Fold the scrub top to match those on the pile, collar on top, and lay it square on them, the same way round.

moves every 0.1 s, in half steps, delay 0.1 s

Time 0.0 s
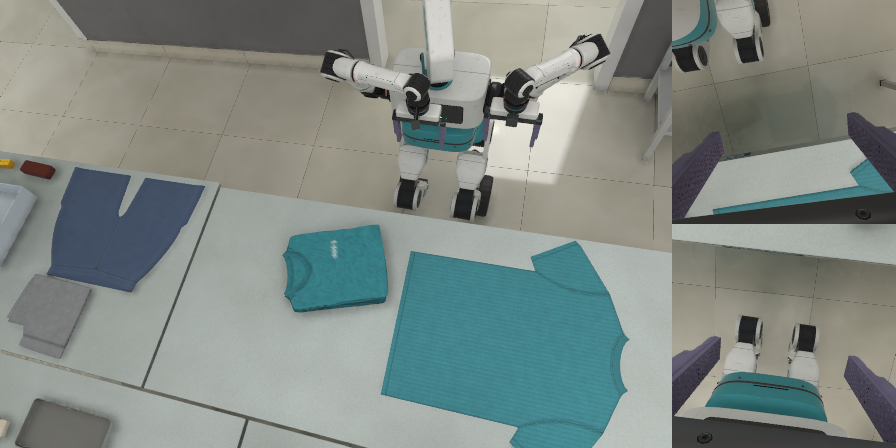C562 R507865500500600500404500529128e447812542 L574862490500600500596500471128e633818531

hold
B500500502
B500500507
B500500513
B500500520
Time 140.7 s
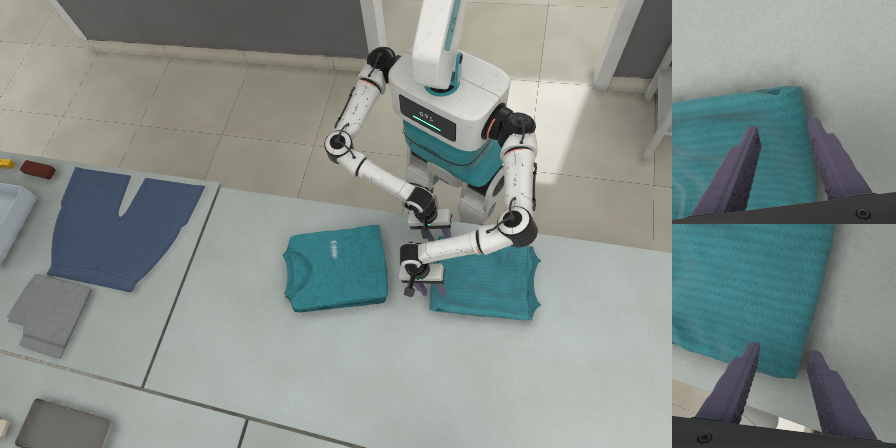C562 R518916432523597491404524517050e445840485 L509916388523597491404524517050e563823397

R500518500506500504500 L497518499506498504500
R500520500506498506500 L496520499506498506500
R498524501504498507500 L496524501505500509500
R501524502504500507500 L496524501505500509500e512510498
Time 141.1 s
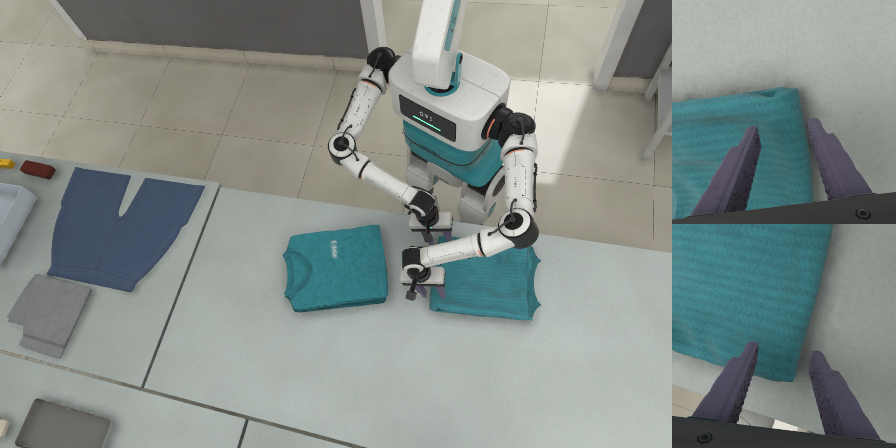C562 R517919432519598494404520517053e447841484 L508920387520598494404520517050e564825397

R500526500504500507500 L498524501504500505500e502508499
R500526500 L500526500503500503500e502512499
R502526499501500502500 L501528502e500512500
R504524499 L502526499501500502500
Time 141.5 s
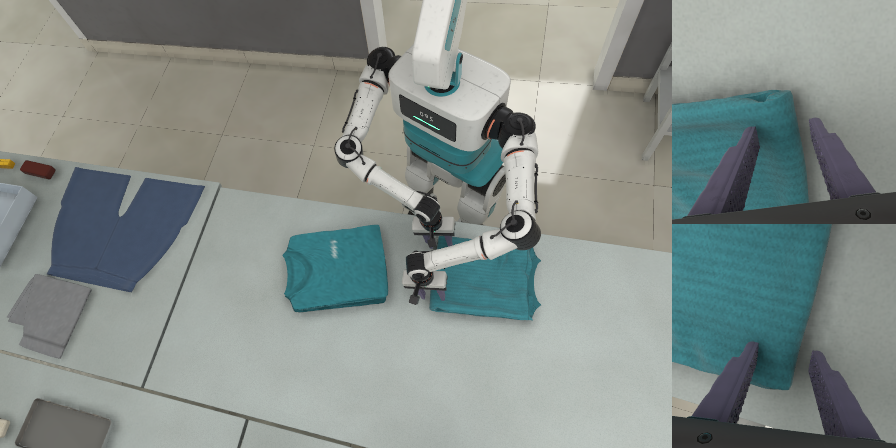C562 R517925433515599497403515517053e451843482 L508925388515599497403516517053e565827397

R502524499501500502500 L502524499
R500520500 L502520499
R502518499 L502516499501500502500
R502514499 L502514499
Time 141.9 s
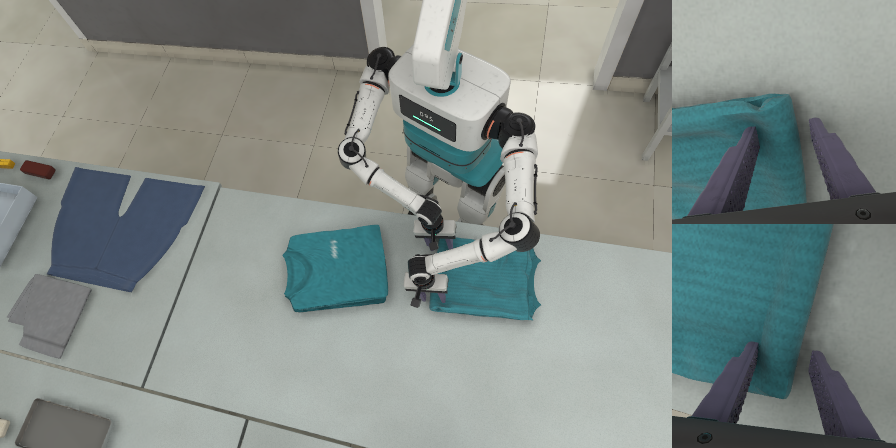C562 R518930433514599498403514517053e453845482 L508931388515599498403515517053e565830397

R500508500
R500504500
L500502500
hold
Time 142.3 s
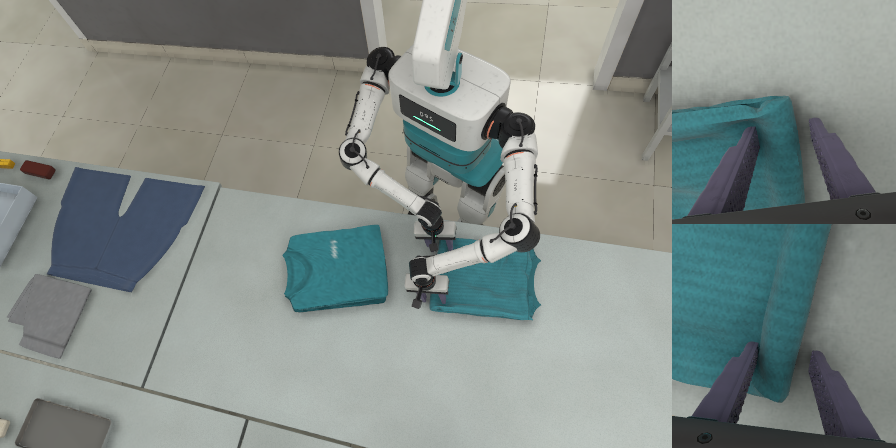C562 R518932433514599498403515517053e454847482 L509932387514599498403514517053e565831397

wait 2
R500500500501500502494 L500502500500500500494
hold
R502502499 L502500499
hold
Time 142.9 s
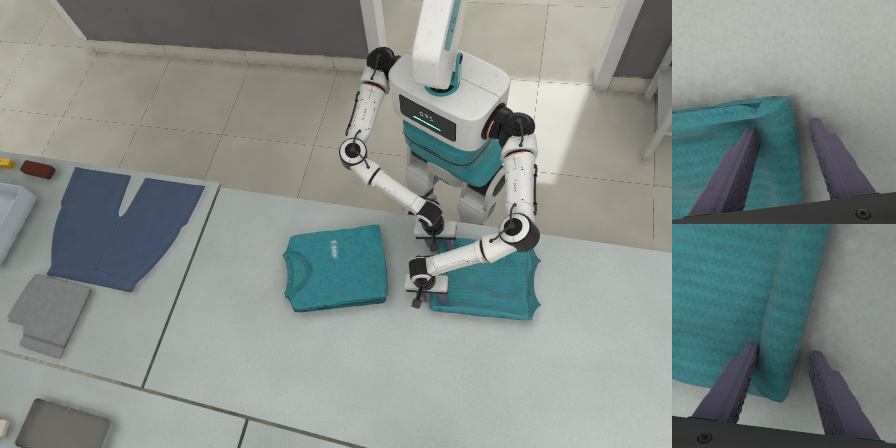C562 R518932433514599498402514517053e454846482 L508932387514599498403514517053e565831397

R500502500500500500493 L500502500501500502493
R500502500 L502502499
R500502500 L502502499500500500500
hold
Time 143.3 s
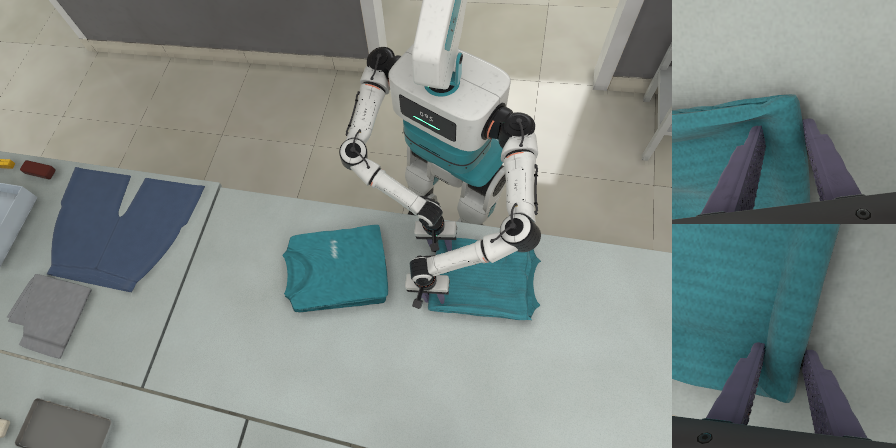C562 R518932432514599498403514517040e454846482 L509932387514599498402514517040e566831397

R500502500500500500494 L500502500500500500494
hold
R500502500501500502497 L502502499
R500502500501500502490
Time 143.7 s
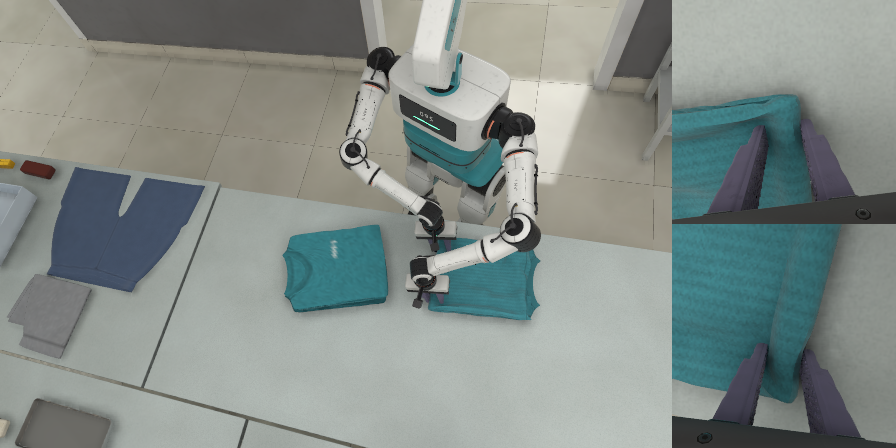C562 R519932432514599498403515517032e455846482 L509932387514599498403514517034e566830397

R500504500500500500495 L500502500500500500493
R500504500 L500502500
L502502499
R502502499501500502496 L502502499500500500493
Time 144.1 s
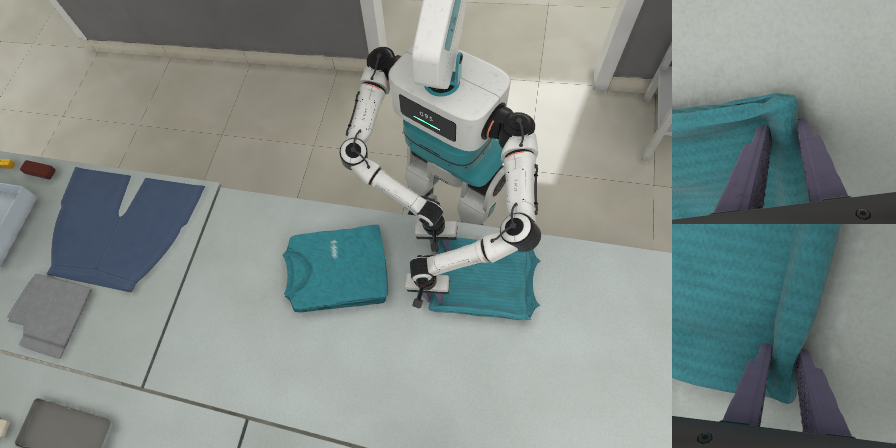C562 R519932432514599498403514517026e455847482 L509932387514599498403514517028e566830397

L502502499
R502504499500500500500
R500504500500500500494 L504504499
hold
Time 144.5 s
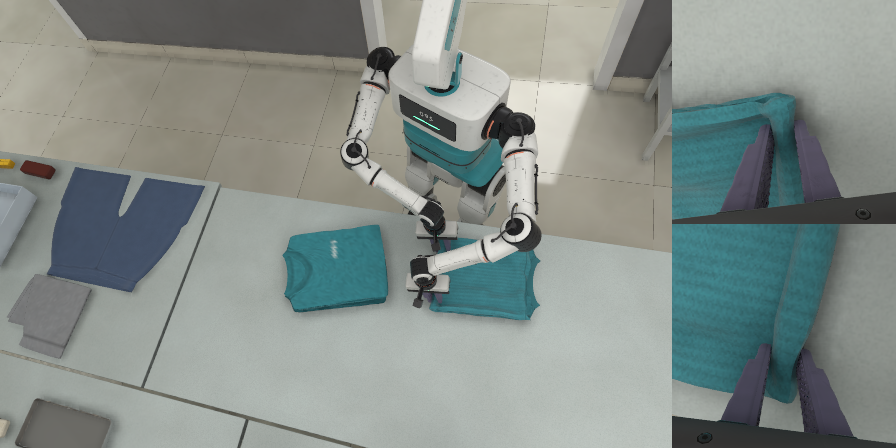C562 R519932432514599498402514517027e455846481 L509932387514599498403514517022e566830397

hold
R500504500500500500492 L502504499500500500492
R502504499
R502504499500500500492 L504504499500498500490
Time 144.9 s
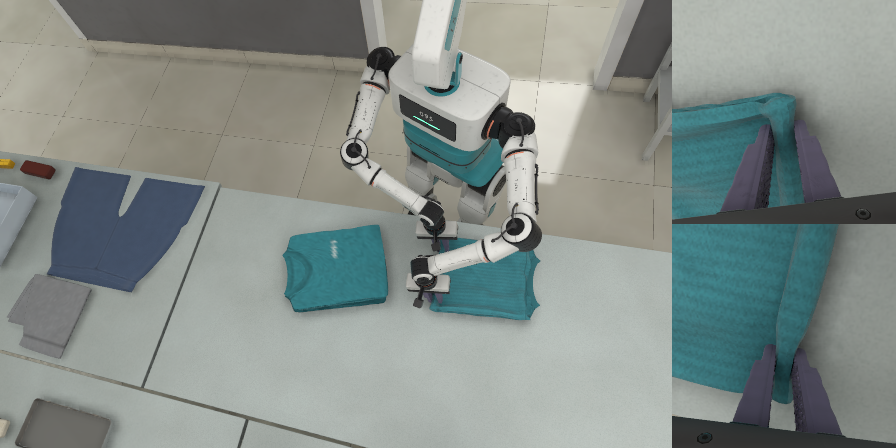C562 R519932432514599498402514517017e455846481 L510932387514599497403514518022e566830397

R504504499500500500492 L506504498
R502506499500500500494 L506504498500500500500
R502508499500500500494 L501504497500500500493
L501504497500500500493
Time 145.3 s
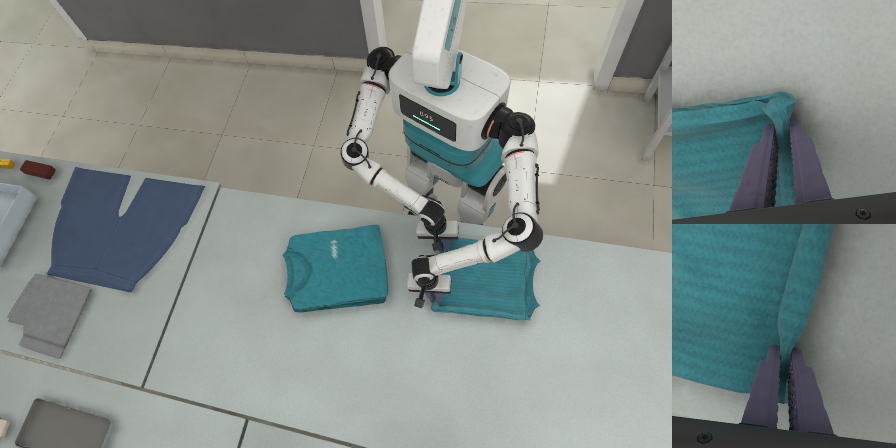C562 R520931432514599497402514517009e455846481 L510932387514599497402514517014e567830397

L500504500500500500495
L500504500501500502495
hold
hold
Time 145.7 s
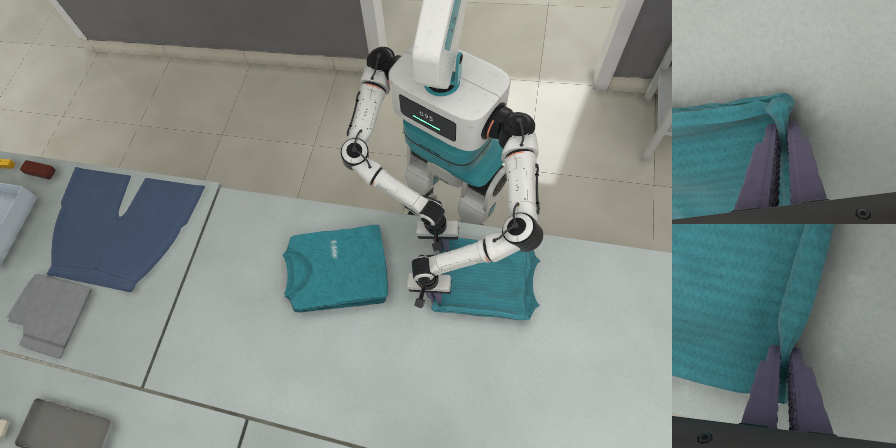C562 R520932432514599497402514517009e455846481 L511932387514599497402514517009e567830397

R500506500 L500502500
R498496501501500502500 L500494500
R498484501 L497482499501500502500
R498476501501500502500 L496474499499500504500
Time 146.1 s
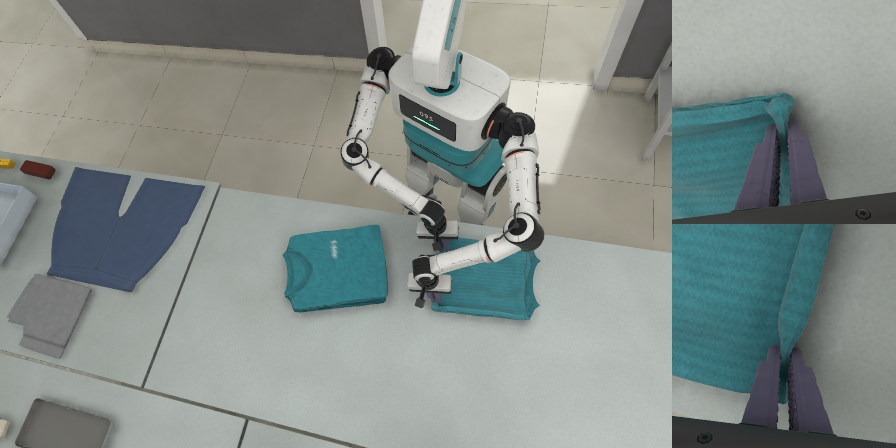C562 R520931432514599497402514517009e455846481 L511931387513599497402514517009e568830397

R498470501499500503500 L496468499499500504500
R496466499499500503500 L496466501499500504500
R496464499499500503500 L496464501499500504500
R494462502 L496460499499500504500
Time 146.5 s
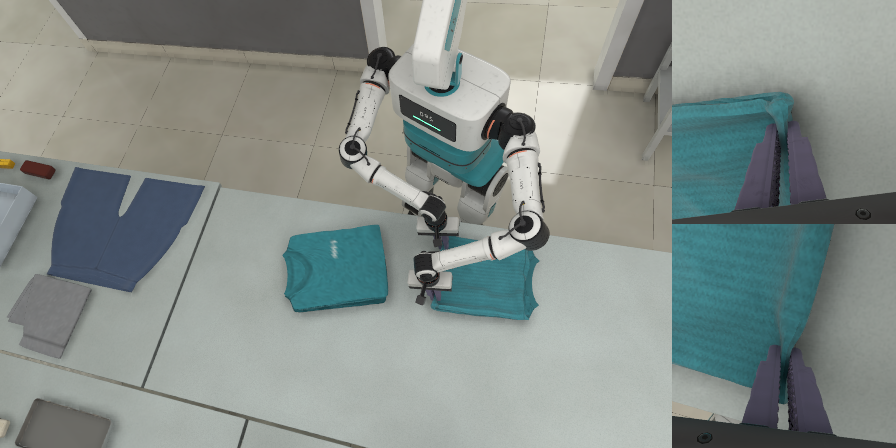C562 R519925432512599496402512517008e454842481 L510925387510599497402510517009e571827396

R496458501499500503500 L496458499500500506500
R494456500499500504500 L494456502500500506500
R494454502 L494454502500500506500
R492450503499500504500 L492452501498500507500
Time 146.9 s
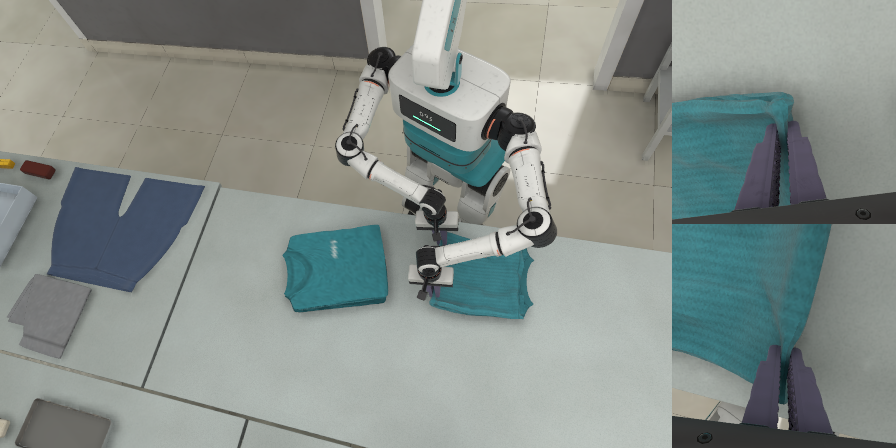C562 R518915432510599495402510517008e453836480 L509915388506600496402506517009e575823397

R491450503 L492448501499500509500e520474504
R491448503499500504500 L490446501499500511500
R488444502499500504500 L488446502500500513500
R486442502499500504500 L488444502500500513500
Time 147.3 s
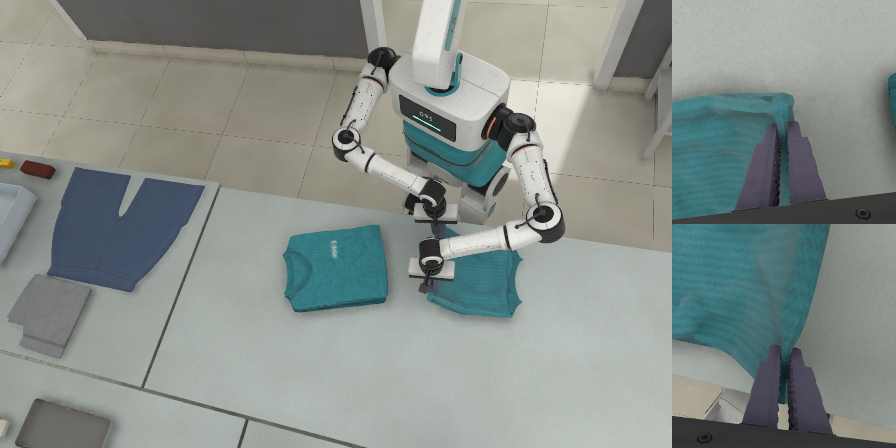C562 R516904433507600494402508517008e451829481 L507904388499600495401499517009e580818397

R484440501497500505500 L485440501501500515500
R484440501498500507500 L485438501501500515500
R482438502500500506500 L484436503501500515500
R480436502499500504500 L484436501501500515500
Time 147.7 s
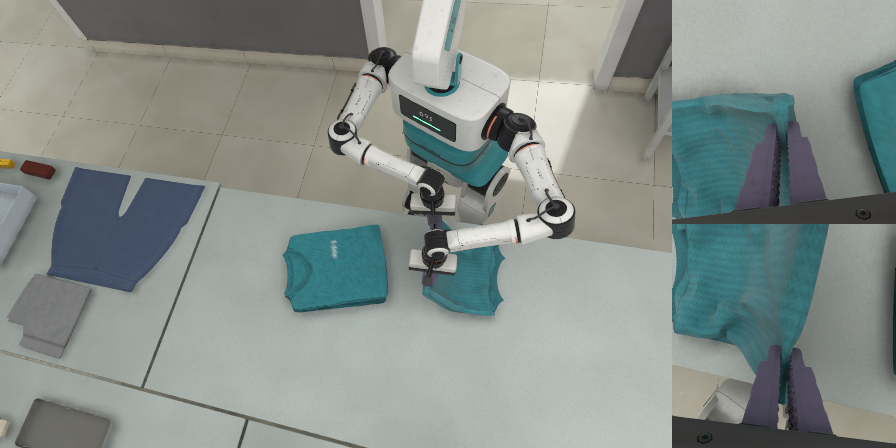C562 R512889433502600493402503517008e450819482 L503889388487599496402488517009e587814399

R480436502499500504500 L482436502501500515500
R480436502498500507500 L482436502499500515500
R482434502498500507500 L484434501499498515500e520482508
R482432502498498507500 L484432501501498516500e515482508
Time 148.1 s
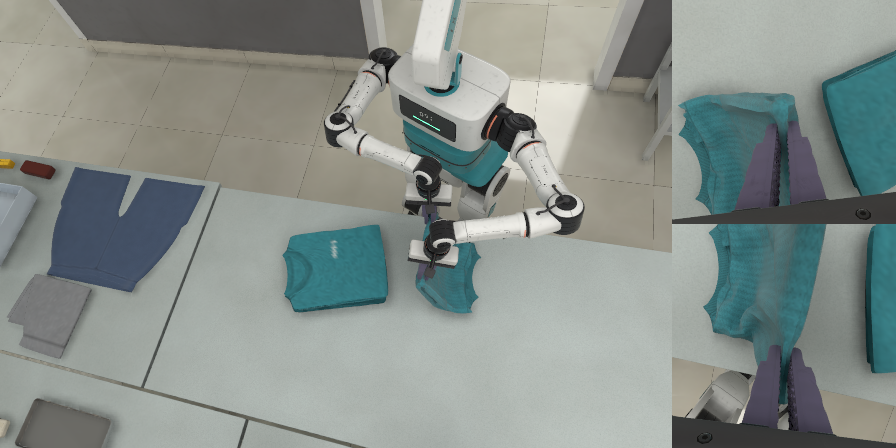C562 R508876434499600492401500517008e449813484 L500876389477597495404478517009e590812400

R481430500498498507500 L483430499501496516500e515484508
R480428498499498509500 L482428497499496515500
R480428498499498509500 L483428499499496515500
R481430500499496509500e513442519 L483430499501496515500
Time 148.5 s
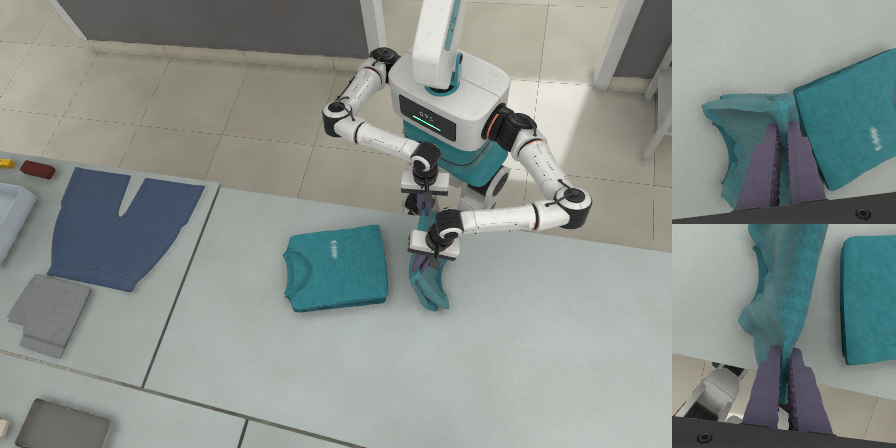C562 R504860434494599490401495516008e450804486 L496860388466594494407467515009e593808402

R479432499498496507500e512438523 L483434499501496515500
R477438499498498507500e509450522 L484438501498498513500
R478444503498498507500e512450523 L481444500498498513500
R478452503499498509500e509458522 L479450501501496515500
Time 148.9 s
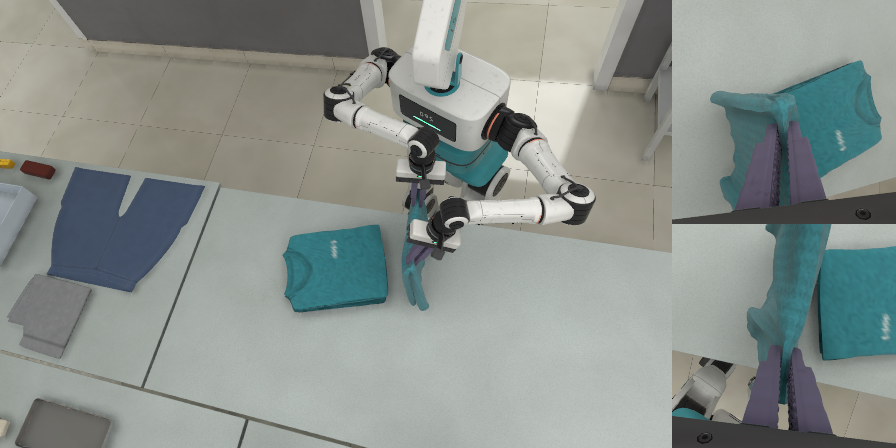C562 R500845434489599489401490513008e452792490 L493846389456590493411457512009e594805403

R476458504499496509500e504472518 L480458504501496515500
R473464507501496508500e502472520 L479464507500494513500
R470468510501494510500e502466527 L477468508500494513500
R466472513500494513500e500470525 L477472512500494513500
